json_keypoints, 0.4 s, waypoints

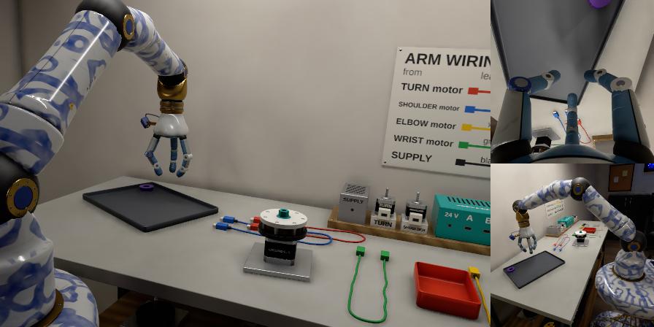R 606 -134 94, -1 0 -100, 49 -87 0, 43, tips 0 -30 147, 25 15 147, -26 15 147. Base. Camera -427 -305 346, 98 -2 -21, -1 -100 6
{"arm": {"points": [606.9, -134.0, 213.8, 590.2, -106.9, 93.9, 621.5, -161.8, 93.7], "thumb": [0.0, -29.6, 146.6], "index": [25.4, 15.0, 146.8], "middle": [-25.6, 14.9, 146.5]}, "base": [0.0, 0.0, 0.000]}

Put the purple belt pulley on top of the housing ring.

{"arm": {"points": [684.8, -68.4, 189.3, 668.3, -42.5, 69.1, 701.7, -95.4, 69.4], "thumb": [0.0, -29.6, 146.8], "index": [25.7, 15.4, 147.0], "middle": [-25.8, 15.2, 146.8]}, "base": [0.3, 0.2, 0.000]}
